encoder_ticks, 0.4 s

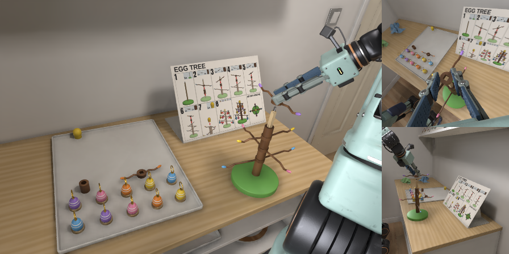R joints 62 19 4 105 44 73 -121, 407 -261 1094, 51 48 -71, 67 -74 -1, 31. Torso joints 355. Base. Camera -60 279 1424, 72 -41 -57, -45 -89 7
2758,2261,2090,3242,2552,2884,676,31,355,0,0,2048

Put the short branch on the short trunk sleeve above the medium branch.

2755,2275,2091,3248,2554,2867,667,19,355,0,0,2048
